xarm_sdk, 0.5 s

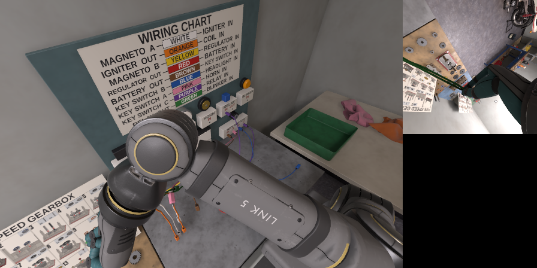R 312 496 507, 68 55 -48, -73 42 -54, 0, tips 13 35 105, 14 42 105, 5 38 53. Base. Camera 125 401 800, 60 -40 -69, -62 -78 -8
arm.set_servo_cartesian([311.9, 496.2, 506.8, -131.7, 43.6, -82.6])
arm.set_gripper_position(0)
arm.move_thumb(13.0, 34.6, 105.2)
arm.move_index(14.5, 41.6, 105.0)
arm.move_middle(5.2, 38.0, 52.8)
base.move(0.0, 0.0, 0.0)

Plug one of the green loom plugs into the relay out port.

arm.set_servo_cartesian([310.6, 497.2, 508.0, -131.6, 43.7, -82.4])
arm.move_thumb(16.6, 66.3, 88.6)
arm.move_index(20.0, 12.4, 87.6)
arm.move_middle(5.2, 38.0, 52.7)
